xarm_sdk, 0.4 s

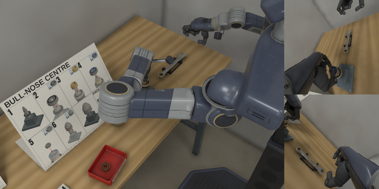R 427 -239 152, 27 -2 -96, 95 18 27, 28, tips 16 17 107, 16 77 107, 6 43 74, -10 40 66, -21 39 60. L 476 51 118, 0 0 -100, -64 77 0, 5, tips 19 -33 107, 18 -60 108, 7 -45 62, -10 -42 56, -22 -42 51. Base. Camera -100 815 1077, 41 -53 -75, -79 -61 0
right.set_servo_cartesian([426.8, -239.2, 152.2, 164.4, 3.8, 99.4])
right.set_gripper_position(249)
right.move_thumb(16.1, 17.0, 106.7)
right.move_index(16.1, 77.0, 107.3)
right.move_middle(6.2, 43.4, 74.2)
right.move_ring(-10.0, 40.1, 66.1)
right.move_little(-21.5, 39.5, 59.7)
left.set_servo_cartesian([476.2, 51.2, 117.8, -179.9, 0.3, -140.1])
left.set_gripper_position(44)
left.move_thumb(19.3, -32.7, 106.8)
left.move_index(18.3, -59.9, 108.0)
left.move_middle(6.6, -45.3, 62.3)
left.move_ring(-10.4, -42.2, 56.1)
left.move_little(-21.8, -41.7, 50.6)
base.move(0.0, 0.0, 0.0)

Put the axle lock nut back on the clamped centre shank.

right.set_servo_cartesian([427.3, -239.0, 152.4, 164.5, 3.8, 99.5])
right.set_gripper_position(248)
right.move_index(16.1, 77.1, 107.3)
right.move_middle(6.2, 43.4, 74.3)
right.move_ring(-10.0, 40.1, 66.0)
right.move_little(-21.2, 39.3, 59.2)
left.set_servo_cartesian([475.2, 51.6, 117.3, -180.1, -0.2, -130.5])
left.set_gripper_position(0)
left.move_thumb(19.3, -33.6, 106.8)
left.move_index(18.3, -58.9, 108.0)
left.move_middle(6.6, -44.5, 62.9)
left.move_ring(-10.1, -42.1, 56.3)
left.move_little(-21.4, -41.7, 50.5)
base.move(0.0, 0.1, 0.0)
